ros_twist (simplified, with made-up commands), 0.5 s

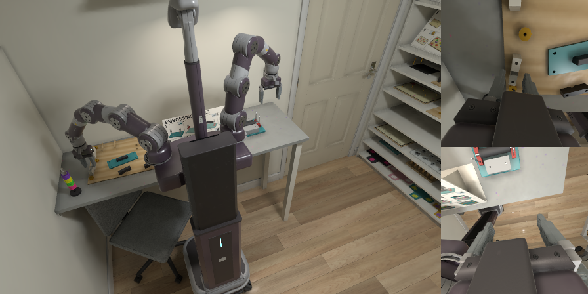R 231 -470 330, 0 0 -100, 0 -100 0, 94. L 399 572 65, 0 0 -100, -22 -98 0, 39. Base. Camera -913 186 1094, 73 -23 -65, -34 -94 -5

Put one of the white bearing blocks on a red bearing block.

right_twist: {linear: {x: 0.000, y: 0.000, z: 0.000}, angular: {x: 0.00, y: 0.00, z: 0.00}}
right_gripper: {position: 0.094}
left_twist: {linear: {x: 0.002, y: 0.000, z: -0.023}, angular: {x: 0.00, y: 0.00, z: 0.00}}
left_gripper: {position: 0.039}
cmd_vel: {linear: {x: 0.000, y: 0.000}, angular: {z: 0.000}}
